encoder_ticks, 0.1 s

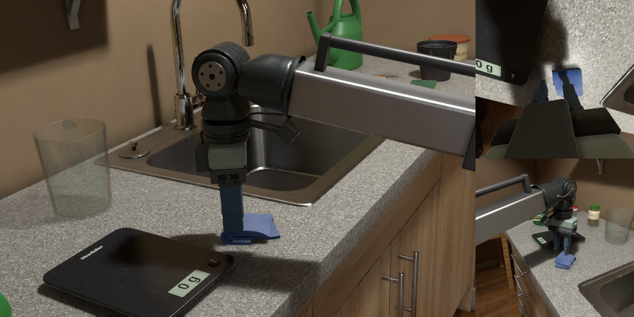R joints 32 102 150 202 0 -102 -19, 756 -445 956, 0 0 -100, -23 -97 0, 32. Camera 892 342 1353, -17 -92 -36, -98 21 -7
2414,3206,150,202,2048,890,1832,32

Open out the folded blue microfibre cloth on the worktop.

2414,3197,149,201,2048,899,1830,32
